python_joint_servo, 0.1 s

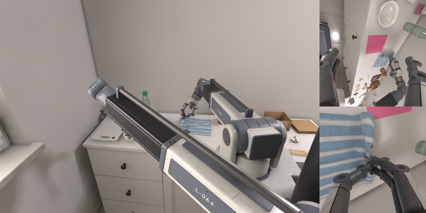R joints 75 88 101 25 -78 -72, 293 -688 870, 44 -6 -90, 89 -9 44, 0, tips 0 -8 146, 12 5 147, -12 3 147. L joints -35 102 232 33 -92 139, 521 -327 1039, -21 -52 -83, 23 -85 47, 126, tips 0 75 145, 12 -74 147, -12 -74 147. Torso joints 601. Camera 242 363 1478, 18 -87 -46, -98 -18 -5
right.servo_j([1.308, 1.531, 0.101, 0.430, -1.364, -1.255])
right.gripper.move(0.000)
right.move_thumb(0.000, -0.008, 0.146)
right.move_index(0.012, 0.005, 0.147)
right.move_middle(-0.012, 0.003, 0.147)
left.servo_j([-0.617, 1.774, 0.232, 0.572, -1.610, 2.435])
left.gripper.move(0.126)
left.move_thumb(0.000, 0.075, 0.145)
left.move_index(0.012, -0.074, 0.147)
left.move_middle(-0.012, -0.074, 0.147)
torso.move(0.601)

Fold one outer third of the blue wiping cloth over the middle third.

right.servo_j([1.375, 1.503, 0.090, 0.541, -1.346, -1.350])
right.move_thumb(0.000, 0.002, 0.141)
right.move_index(0.012, -0.002, 0.143)
right.move_middle(-0.012, -0.004, 0.143)
